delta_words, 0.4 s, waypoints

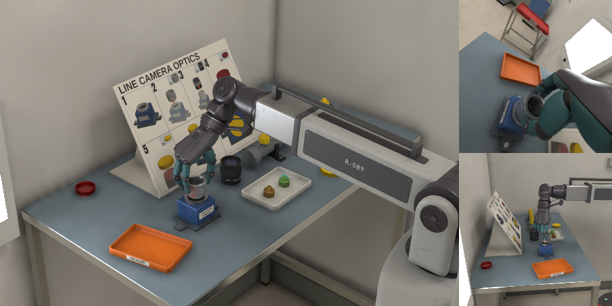R -73 978 1516, 0 100 0, -82 0 -57, 43, tips 15 16 122, 24 74 123, 6 74 123, -8 28 65, -17 31 57. Camera 1079, 0 51 86, 100 -1 0

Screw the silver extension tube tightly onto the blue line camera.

R down 4 close 14t501518496i499491499m500491498r500500499l500500501
